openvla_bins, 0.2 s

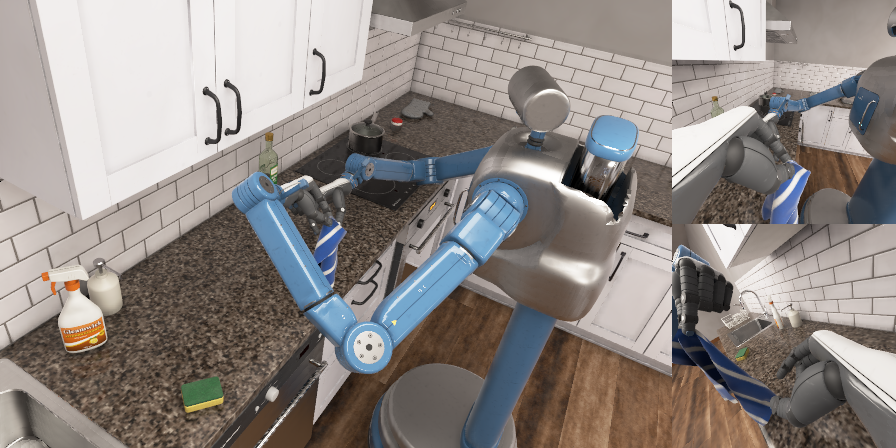R -33 20 1619, 1 94 -35, -99 -4 -14, 16, tips 21 41 176, 30 96 178, 1 61 105, -15 57 94, -30 56 85. L -24 -16 1398, 58 61 54, -6 69 -72, 0, tips 22 -57 175, 23 -76 177, 9 -64 89, -15 -61 80, -31 -59 73. Camera 2037, 11 -82 -56

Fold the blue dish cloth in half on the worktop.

125 127 125 130 122 122 0 129 146 123 130 119 124 129 128 125 127 128 125 127 129 126 128 128 128 127 133 131 0 128 128 128 128 128 128 128 128 128 128 128 128 128 128 128
